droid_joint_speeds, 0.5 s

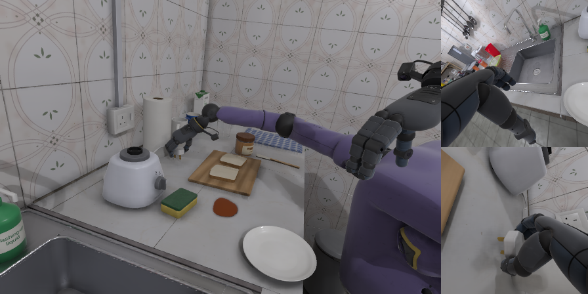R joints -40 94 55 64 95 -49 -43, 518 -744 46, 8 -41 -91, 98 18 0, 41, tips 17 13 106, 26 69 106, 7 69 106. L joints 134 -3 -64 84 80 -116 83, 449 -61 314, 0 0 -100, -100 0 0, 83, tips 17 11 104, 26 -92 107, 7 -92 107. Torso joints 201. Camera 817 115 436, -46 -81 -36, -89 45 12

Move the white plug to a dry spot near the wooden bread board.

[-0.02, 0.02, 0.00, -0.09, 0.16, 0.00, -0.20, 0.69, 0.000, 0.000, 0.000, 0.000, 0.000, 0.000, 0.000, 0.000, 0.000, 0.00, 0.00, 0.00, 0.00, 0.00, 0.00, 0.00, 0.00, 0.000, 0.000, 0.000, 0.000, 0.000, 0.000, 0.000, 0.000, 0.000, 0.000]
